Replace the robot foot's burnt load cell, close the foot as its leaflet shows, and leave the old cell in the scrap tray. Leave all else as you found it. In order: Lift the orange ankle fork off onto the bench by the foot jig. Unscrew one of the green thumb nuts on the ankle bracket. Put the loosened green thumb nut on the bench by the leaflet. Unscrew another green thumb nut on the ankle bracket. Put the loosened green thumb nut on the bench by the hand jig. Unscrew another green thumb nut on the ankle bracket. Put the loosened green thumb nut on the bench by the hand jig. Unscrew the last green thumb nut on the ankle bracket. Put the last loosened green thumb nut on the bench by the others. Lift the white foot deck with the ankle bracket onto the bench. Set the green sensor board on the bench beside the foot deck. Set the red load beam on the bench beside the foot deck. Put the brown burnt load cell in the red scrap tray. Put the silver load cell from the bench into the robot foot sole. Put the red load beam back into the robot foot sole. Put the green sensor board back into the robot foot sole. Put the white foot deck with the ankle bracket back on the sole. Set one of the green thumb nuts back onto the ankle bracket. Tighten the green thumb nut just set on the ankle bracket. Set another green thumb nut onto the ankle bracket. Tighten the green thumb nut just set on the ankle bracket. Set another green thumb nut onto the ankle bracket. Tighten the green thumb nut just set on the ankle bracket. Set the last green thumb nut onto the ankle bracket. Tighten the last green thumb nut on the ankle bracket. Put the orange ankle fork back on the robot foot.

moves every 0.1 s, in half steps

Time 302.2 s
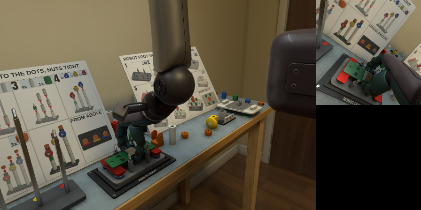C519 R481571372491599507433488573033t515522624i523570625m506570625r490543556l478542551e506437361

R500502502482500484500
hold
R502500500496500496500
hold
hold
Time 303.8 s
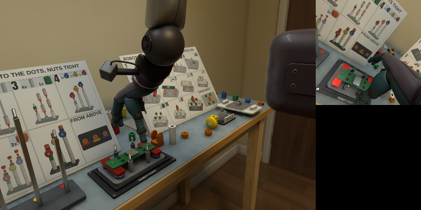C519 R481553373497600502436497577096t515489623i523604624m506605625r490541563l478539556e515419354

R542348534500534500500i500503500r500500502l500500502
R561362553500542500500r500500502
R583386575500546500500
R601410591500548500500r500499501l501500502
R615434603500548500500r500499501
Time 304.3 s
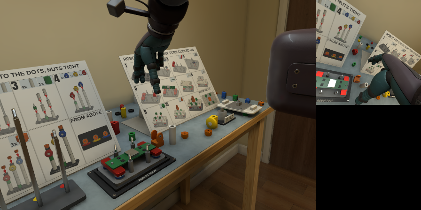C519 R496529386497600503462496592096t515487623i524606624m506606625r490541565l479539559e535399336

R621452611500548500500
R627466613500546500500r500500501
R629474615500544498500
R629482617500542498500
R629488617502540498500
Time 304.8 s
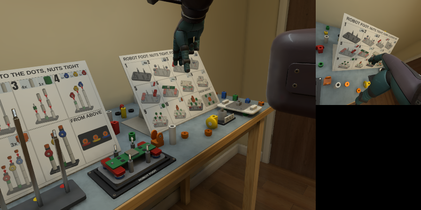C519 R520523409498600503492497600096t515488623i524606624m506606625r490540566l479539560e542396337

R629494617502540500500
R631500615502540500500
R631504617500540500500e483528572
R629508615500540498500e467540574
R629514615500542498500
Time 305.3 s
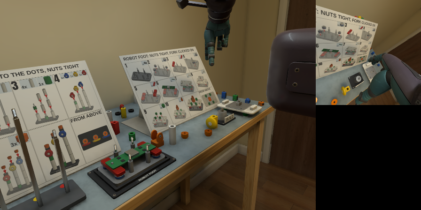C519 R546523433500600503520497598096t515488623i524606624m506606625r490540566l479539560e540400350

R627522615502542498500
R625530613502544498500
R623540611502546498500
R615560605502548498500
R605580597502548498500
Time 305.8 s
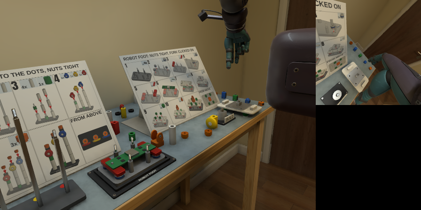C519 R571532455501600503549497587096t515488623i524606624m506606625r490540566l479539560e523422369

R585610579502546498500
R565634559502542498500
R542652534502536498500
R526656518502528498500e478678538
R512642506502520500500
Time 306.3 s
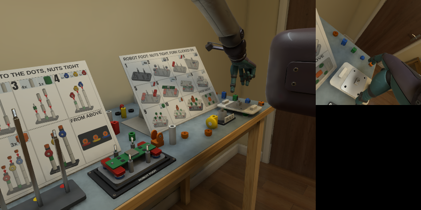C519 R582559465503600503570496571096t515488623i524606624m506606625r490540566l479539560e515459384

R506616500
R504574498
R502538496
R500514498500502500500
hold
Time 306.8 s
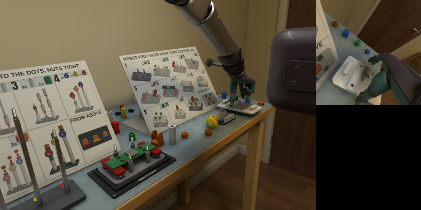C519 R582572465503600503573496568096t515488623i524606624m506606625r490540566l479539560e515473386

hold
R502498498
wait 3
R500498496
hold
hold
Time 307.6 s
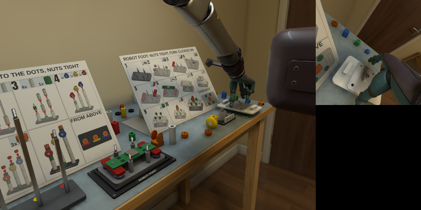C519 R582572465503600503573496568096t515488623i524606624m506606625r490540566l479539560e515473386

hold
hold
R500512498
R500526498
R500536496
R500538498
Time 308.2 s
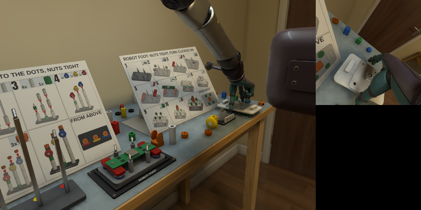C519 R582576465503600503573496568096t515488623i524606624m506606625r490540566l479539560e515476386

R500526498
hold
hold
hold
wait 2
Rt500505501i500492501m500493500
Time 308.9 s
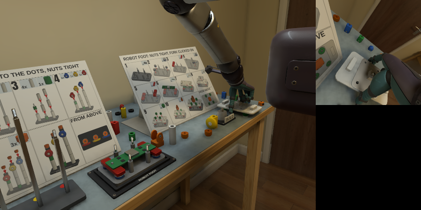C519 R582578465503600503573496568096t515488623i524606624m506606625r490540566l479539560e515478387

Rt500512501m500488500
Rt500509501i500493500m500494500
Rt500502500i500500501
Rt500512503i500493502m500494501r500500499l500500499
Rt500524503i499486502m500487500r500500497l500500497
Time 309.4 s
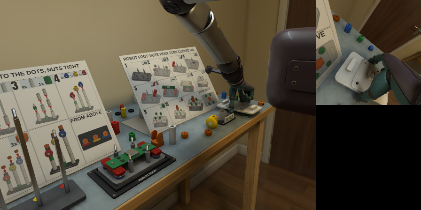C519 R582578465503600503573496568091t515494624i524600626m506599625r490540566l479539559e515478387

Rt501535502i499481502m500483500
R500490498r500500497
R502474498t501534501m500484500r500500497l501501498
R502440498502496500500l501501498e496454496
R500404496502492500500i499483502r500500497l501501498e496418492
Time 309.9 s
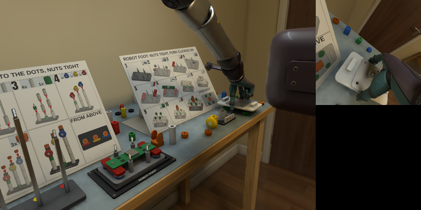C519 R582573465503600503572496569089t515495625i524599625m506599625r490540561l479540555e515475387

R496368488500484500500r500500497l500500498e508364488
R492350476500478500500e524326480
R486368460500474500500m500483500r500501497l500500498e540320474
R483400450500472500500e566324475
R479430440498472500500e618318481
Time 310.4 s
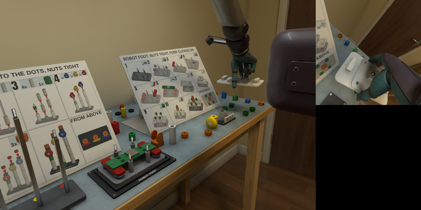C519 R579549459502600504561495579089t515495625i524599625m506599625r490541557l479540552e520443383

R475446432496472500500m500483499r499501499l500501499
R467452426498472500500
R457456420500468500500
R445462413502466500500i499482502r500501499l500501499
R427468395502462500500
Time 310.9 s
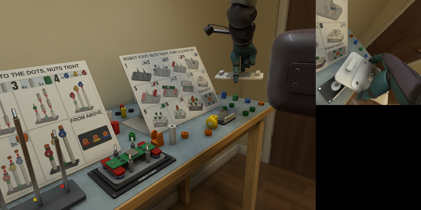C519 R571541444502600504543496590089t515495625i524599625m506598625r490542556l478542551e551413377

R413474377502458502500
R400480363500456502500
R392484359500454502500
R384490363500456500500
R379494367498456500500
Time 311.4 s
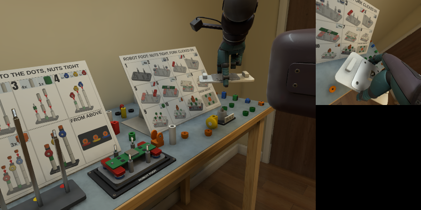C519 R550537417501600505514495599088t515495625i524599625m506598625r490542556l478542551e556403366

R375496371498456500500
R371498375498456502500e458490464
R367500381498456502500e452496467
R363502386500456502500e446502469
R359506392500456500500e440508471
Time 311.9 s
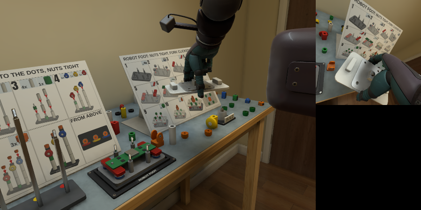C519 R522537394500600505483495599088t515495625i524599625m506598625r490542556l478542551e547401358

R355508396500454500500
R349514404498452500500
R349522412498450500500
R355538424498448500500t502533501r500501500
R371556437500448502500
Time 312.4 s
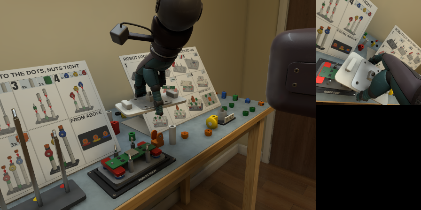C519 R492542376499600504451496587089t515495625i524599625m506598625r490543556l478542551e533406355

R402584457500452502500
R436604473500460502500
R468606488498472502500
R488594496498482502500
R498562498
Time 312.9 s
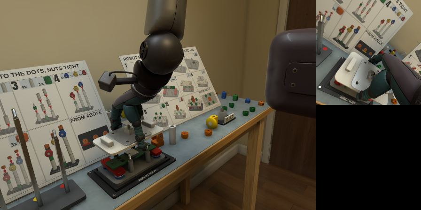C519 R480562372498600503432497574089t516495625i524599625m506598625r490543556l478542551e518424365

R502532500500496502500
R504510500
hold
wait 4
R504498502
hold
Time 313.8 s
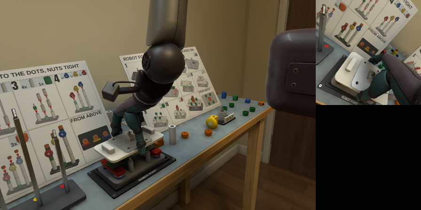C519 R480564372497600503432496573089t516495625i524599625m506598625r490543556l478542551e516429368

hold
hold
hold
R502502500498500500500
R502504500496502502500
R502506502
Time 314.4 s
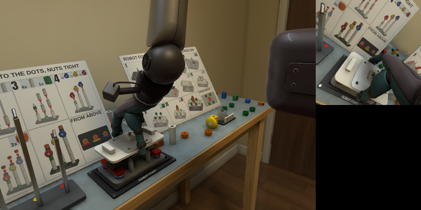C519 R480565372497600502432497573089t516495625i524599625m506598625r490543556l478542551e516429369

R502504502496500502500
R502504500498500500500
R504504500
R504504500e502510510
R504506500e500510510
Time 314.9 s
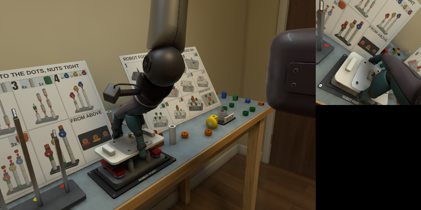C519 R480567372497600501432497573089t516495625i524599625m506598625r490543556l478542551e517430370

R502506500
R502506500
R502506498
R504506498
R504504500
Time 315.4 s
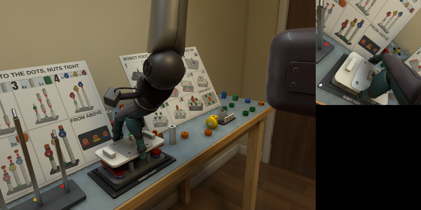C519 R480568372497600501432498574089t516495625i524599625m506598625r490543556l478542551e516432371

hold
hold
R502498500
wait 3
R504498502498500502500
R504500502t500532501
hold
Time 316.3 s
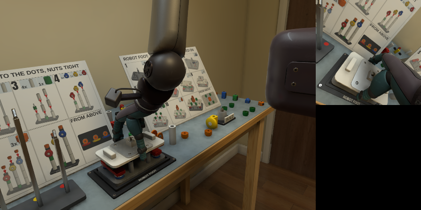C519 R480569372496600500432498574089t515495625i524599626m506598625r490543556l478542551e516433372

R504502500
R502504500
R502506500
R502506500
R502506500
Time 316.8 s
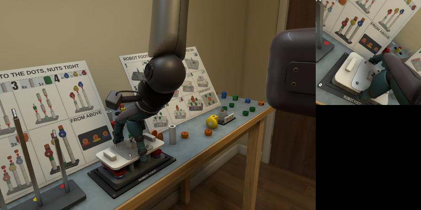C519 R480570372496600500432498574089t515495625i524599626m506598625r490543556l478542551e516434373

R502504500
hold
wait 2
R504498500t500524502i500487502m499488500
Rt500508501i500495501m500496500
R504496500t500499500i500501500m500501500
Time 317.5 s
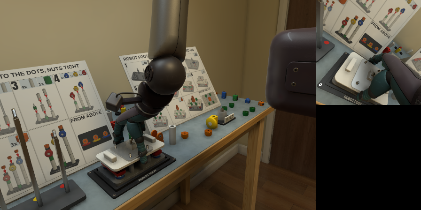C519 R480571372496600500432498574089t515494624i524599625m506599625r490543556l478542551e516435373

R502492500t500497500i500503500m500503500
R502472500t500496499i500505499m500505500
R502454500t500496499i500506499m500507500r500498503l501498503
R504458500t500497499i500504499r500499503l501497504
R504474498m500503500r500498506l500499504
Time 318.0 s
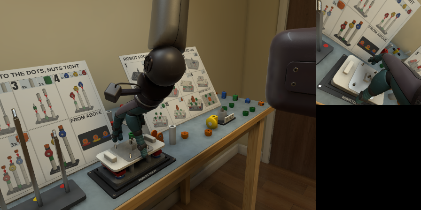C519 R481566372496600500432497574096t515489623i524606624m506606625r490542558l479540553e518430371

Rr500499504l500499502
Rl500500502
Rr500500502
Rr500500502l500500502
R506490502t500517501i500488501m500488500r500499504l501499504
R510474506l501499503
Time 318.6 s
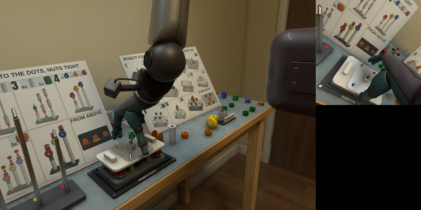C519 R481564372496600500432498574096t515490624i524604625m506605625r490541564l478539558e518428370

R526462518500500498500i500487501m500488500
R554458539t500512500i500489500m500488500
R583462565t500515500i500488500m500488500
R611472585t500514501i500489500m500488500
R629480599t500512500i500489500m500488500e627478569
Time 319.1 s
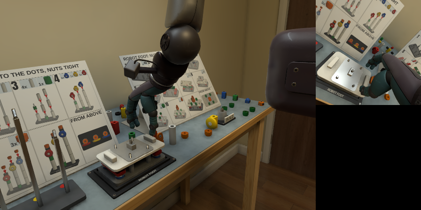C519 R492557381497600500432498574053t515516624i524583626m506584625r490540566l479539559e530420374

R639488606t500509500i500488500m500488500
R643492606500498498500t500503500i500489500m500488500
R643494606t500502500i500494500m500495500
R645496606t500499500i500499500m500499500
R645498608t501508498i499496499m500497499r500501499l500500499
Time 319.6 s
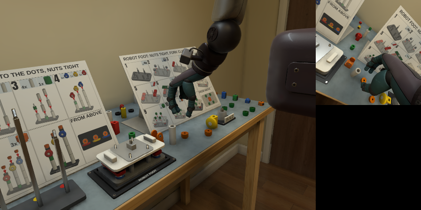C519 R519556402498600500432499573033t515523625i524570626m506571626r490540566l479539559e559418385

R645500610t500502500i500498500m500498500r500501500l500501500
R643502608t501509498i499494499m500495499r500500499l500500499
R643502608t500498500i500501500m501500500r500500501l500500501e690532496
R643504606t500498500m501500500e704550482
R643506608500500498500t499496501m500501500e724578464
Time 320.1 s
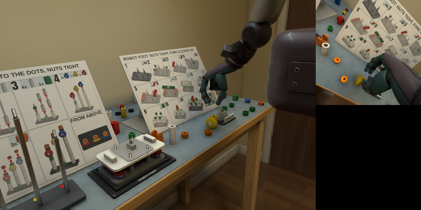C519 R547556424498600499431499573026t515527624i523568625m507568625r490540566l479539560e596423387

R645510608
R645514610502502498500
R647518610
R635530598
R609546577502502498500
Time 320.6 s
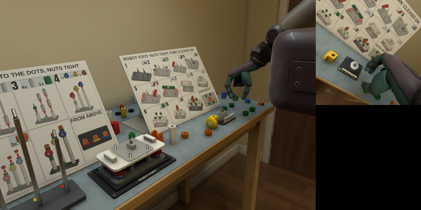C519 R576560445499600500431500573029t515525624i523569625m506568625r490540567l479539560e639453373

R573564551
R540574528
R518566512
R506542502
hold
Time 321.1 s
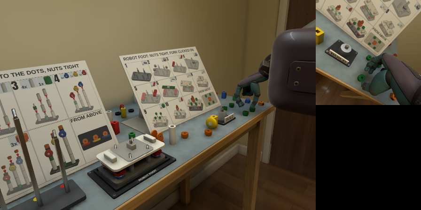C519 R586573452500600500432500573029t515525624i523569625m506568625r490540567l479539560e644470372

hold
hold
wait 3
R496500498
hold
R496498498
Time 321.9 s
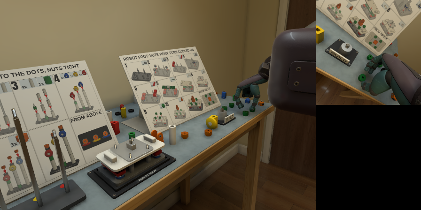C519 R585573452500600500432500573029t515525624i523569625m506568625r490540567l479539560e644471372

hold
hold
hold
R498512496
R498524494
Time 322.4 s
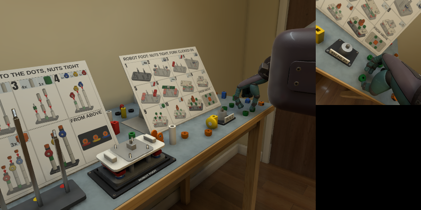C519 R585574452500600500432500573029t515525624i523569625m506568625r490540567l479539560e643471373

R498534494
R498534496
R498524498
hold
hold
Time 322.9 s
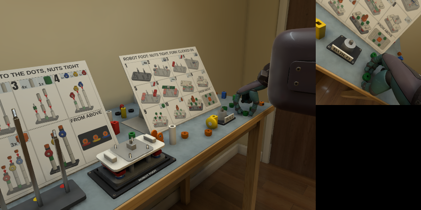C519 R585579452500600500432500573029t515525624i523569625m506568625r490540567l479539560e643474374

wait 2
Rt500505500i500496500m500496500
hold
Rt500505500i500496500m500496500
Rt500504500i500496500m500496500
Rt500501500i500498500m500499500
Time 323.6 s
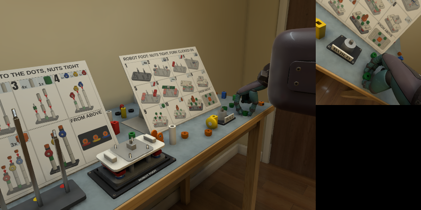C519 R585579452500600500432500573019t515530624i523564625m506564625r490540567l479539560e643475374

Rt501511497i499495499m500495499r500500498l500500499
Rt502519493i499492497m500492496r500500497l501500497
Rt501515495i499494498m500494497
R500494498t501516494i499492497m499492496r500500497l501501497
R500484498t501518494i499491497m499490496r500500497l501500497
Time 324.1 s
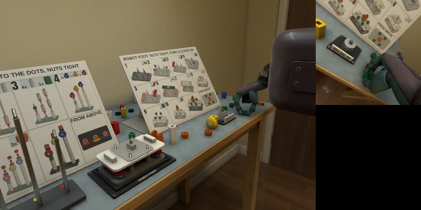C519 R585579452500600500432500573014t516534623i524563625m506563624r490540563l479539557e643474374

R498464498500502500500t501519493i498490497
R498436496500506500500t501520493i498489497m500488496r500500497l500500498
R490420490500516500500r500500497l500500498e480394506
R480420482500530500500l500500498e438344529
R468428472500540500500t501519493i499490497r500501497l500501498
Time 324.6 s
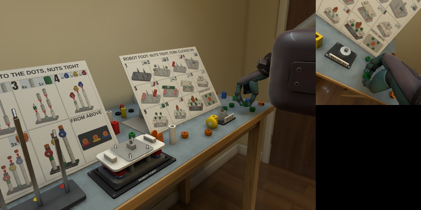C519 R584568451500600500438500578013t516534624i523562625m506562625r491540559l479539553e640459375

R458436464498544502500
R452444457500548502500t501521492i498490496m500489495l500501499e267316565
R450452455500550500500
R451458453502550498500t501520493r499501499l500501499
R443464445502552498500
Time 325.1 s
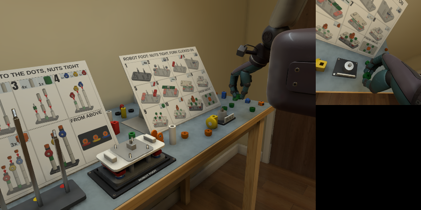C519 R573558442499600499465501594013t515534624i523561625m506562625r490541557l479541552e599425387

R421468427502554498500
R401474407502554498500
R385478393500550496500i499491497r500501499
R377484383500544496500
R371488377498534498500
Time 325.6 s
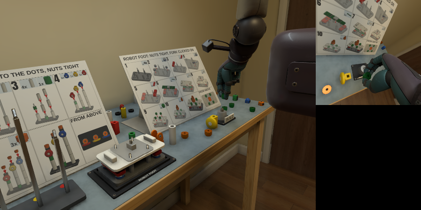C519 R553553426499600501500499600013t515534624i524561625m506562625r490542556l478541551e556415382

R369492375498522498500t501519493i498492497m500490495e339488404
R369496375498502498500r500501500
R369498375498476498500t500518494m500490496
R369500377498442498500t501519493m500490496
R371500379498412500500t501521492i498491497m500489495
